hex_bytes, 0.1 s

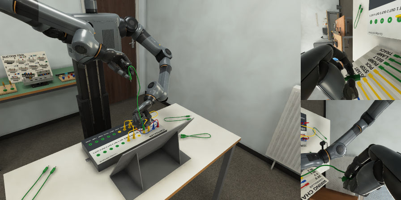R -93 272 754, 69 67 -27, 36 0 93, 5, tips 17 34 124, 24 56 125, 6 56 125, -13 42 57. L -25 543 734, 23 67 -70, 95 0 32, 1, tips 18 -32 108, 25 -56 109, 6 -44 66, -13 -42 58. Base. Camera 763, 1 46 89, 100 -2 0

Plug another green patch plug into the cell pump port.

800800800800800800FFF800800800800800800800800800800800800800800800800800800F347F58118008007F1801800800800800800800800800800
